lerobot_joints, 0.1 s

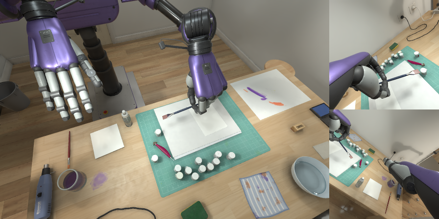R joints 109 21 -84 116 68 -97 93, 663 -14 1038, 0 0 -100, 100 0 0, 54, tips 97 182 130, 48 255 166, 8 268 179, -31 254 171, -69 210 155. L joints 60 41 -31 102 43 -94 31, 866 420 931, 0 0 -100, -100 1 0, 0, tips 29 -69 196, 32 -93 198, 12 -79 110, -18 -75 98, -39 -73 89. Torso joints 353. Camera 1176 149 1507, -50 19 -84, 35 93 1
{"right_j1.pos": 109.2, "right_j2.pos": 21.1, "right_j3.pos": -84.2, "right_j4.pos": 116.5, "right_j5.pos": 68.1, "right_j6.pos": -97.0, "right_j7.pos": 92.8, "right_grip.pos": 32, "right_thumb_x.pos": 97.4, "right_thumb_y.pos": 181.7, "right_thumb_z.pos": 130.1, "right_index_x.pos": 47.5, "right_index_y.pos": 254.6, "right_index_z.pos": 165.8, "right_middle_x.pos": 7.7, "right_middle_y.pos": 268.4, "right_middle_z.pos": 178.9, "right_ring_x.pos": -31.2, "right_ring_y.pos": 253.5, "right_ring_z.pos": 171.0, "right_little_x.pos": -69.0, "right_little_y.pos": 210.4, "right_little_z.pos": 155.1, "left_j1.pos": 59.6, "left_j2.pos": 40.6, "left_j3.pos": -30.6, "left_j4.pos": 102.1, "left_j5.pos": 43.4, "left_j6.pos": -94.0, "left_j7.pos": 30.7, "left_grip.pos": 0, "left_thumb_x.pos": 28.8, "left_thumb_y.pos": -68.5, "left_thumb_z.pos": 195.7, "left_index_x.pos": 32.2, "left_index_y.pos": -93.0, "left_index_z.pos": 198.0, "left_middle_x.pos": 11.8, "left_middle_y.pos": -79.4, "left_middle_z.pos": 109.6, "left_ring_x.pos": -17.9, "left_ring_y.pos": -74.5, "left_ring_z.pos": 98.1, "left_little_x.pos": -38.8, "left_little_y.pos": -73.3, "left_little_z.pos": 88.9, "t1.pos": 353.2}

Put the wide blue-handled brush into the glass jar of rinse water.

{"right_j1.pos": 109.2, "right_j2.pos": 21.1, "right_j3.pos": -84.2, "right_j4.pos": 116.5, "right_j5.pos": 68.2, "right_j6.pos": -97.0, "right_j7.pos": 92.8, "right_grip.pos": 32, "right_thumb_x.pos": 97.4, "right_thumb_y.pos": 181.7, "right_thumb_z.pos": 130.2, "right_index_x.pos": 47.1, "right_index_y.pos": 254.5, "right_index_z.pos": 166.0, "right_middle_x.pos": 7.6, "right_middle_y.pos": 268.2, "right_middle_z.pos": 179.0, "right_ring_x.pos": -31.3, "right_ring_y.pos": 253.7, "right_ring_z.pos": 170.7, "right_little_x.pos": -70.0, "right_little_y.pos": 214.6, "right_little_z.pos": 149.3, "left_j1.pos": 59.6, "left_j2.pos": 40.7, "left_j3.pos": -30.6, "left_j4.pos": 102.1, "left_j5.pos": 43.4, "left_j6.pos": -94.0, "left_j7.pos": 30.7, "left_grip.pos": 0, "left_thumb_x.pos": 29.9, "left_thumb_y.pos": -73.4, "left_thumb_z.pos": 193.5, "left_index_x.pos": 32.3, "left_index_y.pos": -88.8, "left_index_z.pos": 195.8, "left_middle_x.pos": 11.8, "left_middle_y.pos": -78.8, "left_middle_z.pos": 110.1, "left_ring_x.pos": -18.3, "left_ring_y.pos": -75.0, "left_ring_z.pos": 97.5, "left_little_x.pos": -37.5, "left_little_y.pos": -72.4, "left_little_z.pos": 89.1, "t1.pos": 353.2}
